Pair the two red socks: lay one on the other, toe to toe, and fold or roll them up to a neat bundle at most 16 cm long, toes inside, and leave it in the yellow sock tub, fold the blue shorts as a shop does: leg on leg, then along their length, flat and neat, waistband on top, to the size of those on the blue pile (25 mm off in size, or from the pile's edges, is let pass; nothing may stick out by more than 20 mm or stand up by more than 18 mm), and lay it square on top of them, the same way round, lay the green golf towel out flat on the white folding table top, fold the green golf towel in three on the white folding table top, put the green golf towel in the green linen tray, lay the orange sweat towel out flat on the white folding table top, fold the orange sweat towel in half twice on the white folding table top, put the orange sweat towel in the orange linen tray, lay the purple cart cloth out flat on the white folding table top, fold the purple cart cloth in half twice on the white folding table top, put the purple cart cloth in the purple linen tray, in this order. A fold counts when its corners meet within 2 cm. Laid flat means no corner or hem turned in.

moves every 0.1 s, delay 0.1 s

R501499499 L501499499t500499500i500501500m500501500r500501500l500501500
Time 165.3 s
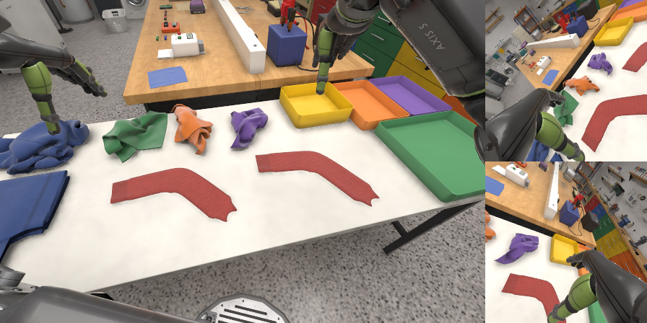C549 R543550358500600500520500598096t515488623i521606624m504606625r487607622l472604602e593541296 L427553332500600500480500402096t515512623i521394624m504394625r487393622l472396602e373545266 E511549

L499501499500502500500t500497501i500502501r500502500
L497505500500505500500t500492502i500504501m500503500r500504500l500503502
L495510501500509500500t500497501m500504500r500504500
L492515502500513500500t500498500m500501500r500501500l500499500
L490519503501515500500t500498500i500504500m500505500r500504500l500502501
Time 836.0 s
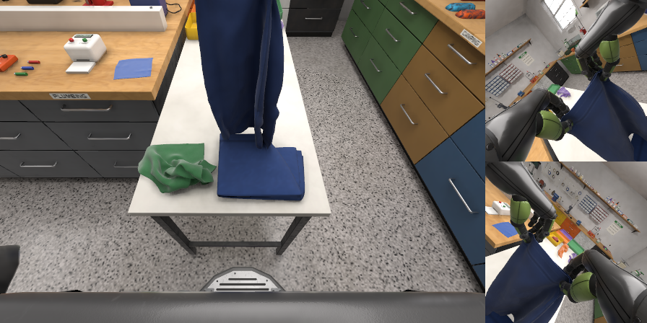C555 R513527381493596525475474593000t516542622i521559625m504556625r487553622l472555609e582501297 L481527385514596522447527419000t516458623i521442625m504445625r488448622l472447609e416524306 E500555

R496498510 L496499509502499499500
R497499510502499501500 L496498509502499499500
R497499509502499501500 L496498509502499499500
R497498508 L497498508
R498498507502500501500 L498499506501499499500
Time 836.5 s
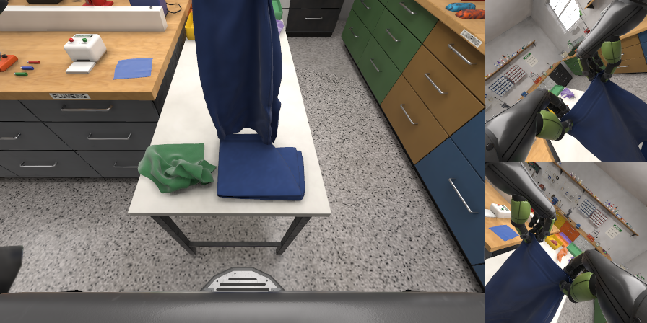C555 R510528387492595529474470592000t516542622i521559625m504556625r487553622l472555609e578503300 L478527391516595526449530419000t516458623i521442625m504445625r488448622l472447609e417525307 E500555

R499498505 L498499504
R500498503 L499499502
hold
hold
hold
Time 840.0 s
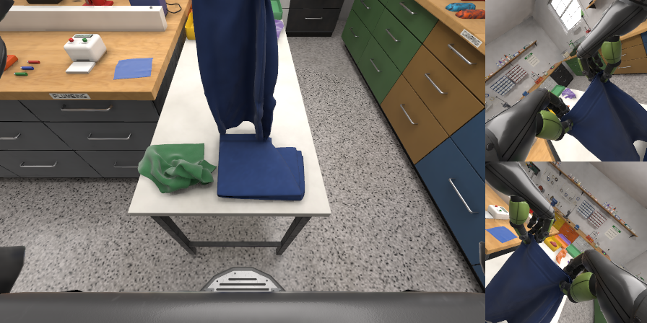C555 R510527390491595530474469591000t516542622i521559625m504556625r487553622l472555609e576504301 L478527393516595526450531419000t516458623i521442625m504444625r488448622l472447609e419525307 E500555

hold
hold
hold
hold
hold
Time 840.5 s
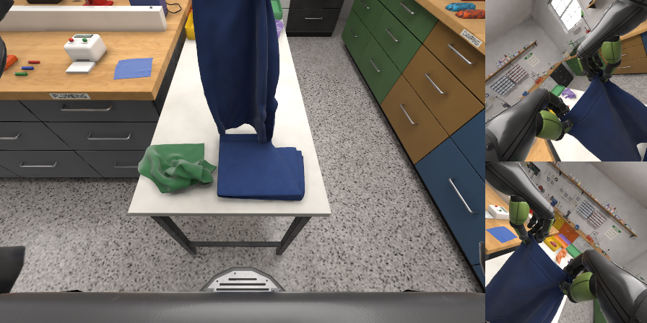C555 R510527390491595530474469591000t516542622i521559625m504556625r487553622l472555609e576504301 L478527393516595526450531419000t516458623i521442625m504444625r488448622l472447609e419525307 E500555

hold
hold
hold
hold
hold
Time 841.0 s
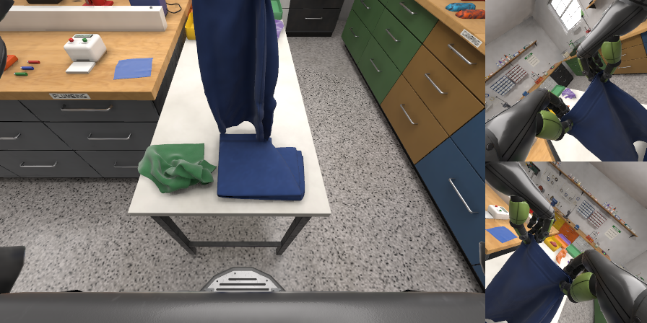C555 R510527390491595530474469591000t516542622i521559625m504556625r487553622l472555609e576504301 L478527393516595526450531419000t516458623i521442625m504444625r488448622l472447609e419525307 E500555

hold
hold
hold
hold
hold
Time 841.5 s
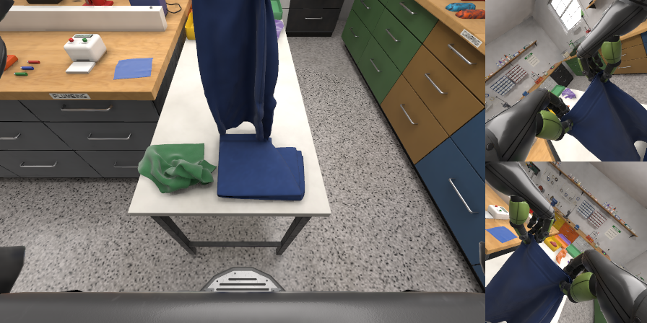C555 R510527390491595530474469591000t516542622i521559625m504556625r487553622l472555609e576504301 L478527393516595526450531419000t516458623i521442625m504444625r488448622l472447609e419525307 E500555

hold
hold
hold
hold
hold
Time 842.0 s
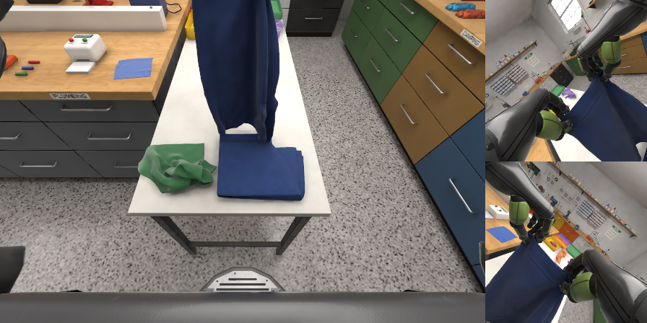C555 R510527390491595530474469591000t516542622i521559625m504556625r487553622l472555609e576504301 L478527393516595526450531419000t516458623i521442625m504444625r488448622l472447609e419525307 E500555

hold
hold
hold
hold
hold
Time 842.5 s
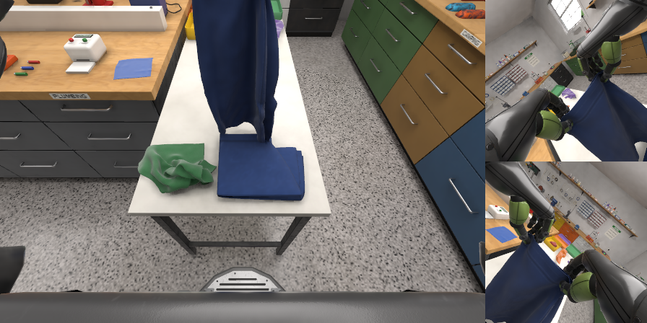C555 R510527390491595530474469591000t516542622i521559625m504556625r487553622l472555609e576504301 L478527393516595526450531419000t516458623i521442625m504444625r488448622l472447609e419525307 E500555

hold
hold
hold
hold
hold
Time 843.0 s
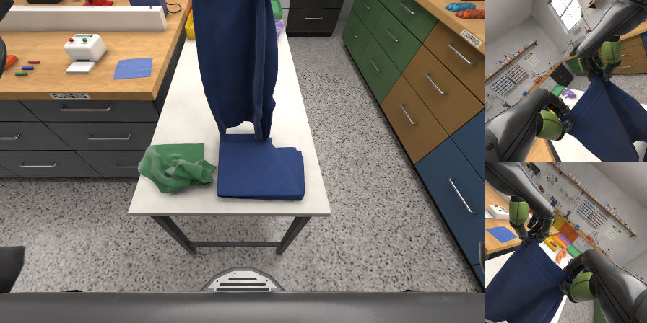C555 R510527390491595530474469591000t516542622i521559625m504556625r487553622l472555609e576504301 L478527393516595526450531419000t516458623i521442625m504444625r488448622l472447609e419525307 E500555

hold
hold
hold
hold
hold
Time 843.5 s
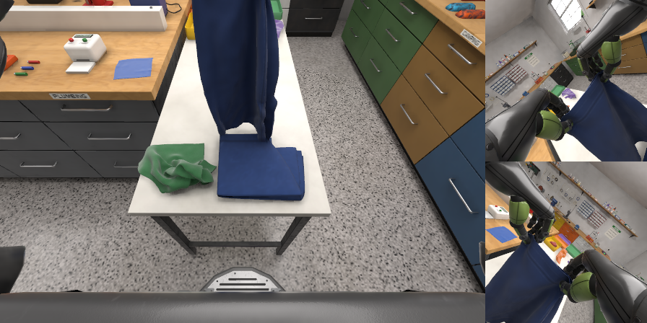C555 R510527390491595530474469591000t516542622i521559625m504556625r487553622l472555609e576504301 L478527393516595526450531419000t516458623i521442625m504444625r488448622l472447609e419525307 E500555

hold
hold
hold
hold
hold
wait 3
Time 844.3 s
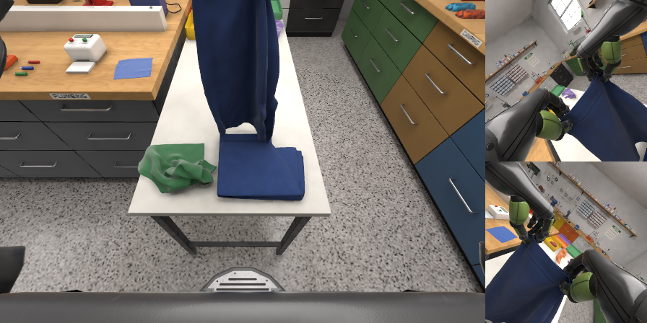C555 R510527390491595530474469591000t516542622i521559625m504556625r487553622l472555609e576504301 L478527393516595526450531419000t516458623i521442625m504444625r488448622l472447609e419525307 E500555

hold
hold
hold
hold
hold
